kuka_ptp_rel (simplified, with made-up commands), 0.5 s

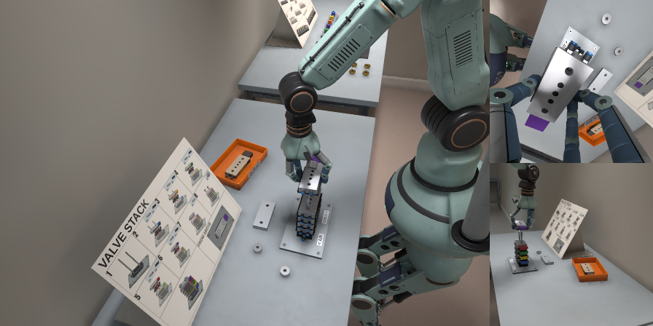R joints -25 8 123 -2 47 25, 314 156 200, -8 0 -100, 100 0 -8, 33, tips 0 -58 146, 6 5 146, -5 5 146. Torso joints 282. Base. Camera 208 827 887, 27 -68 -68, -95 -31 -6

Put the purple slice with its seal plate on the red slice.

PTP_REL {A1 -0.11, A2 1.08, A3 0.51, A4 -0.56, A5 -1.25, A6 1.07}
GRIP(33.4)
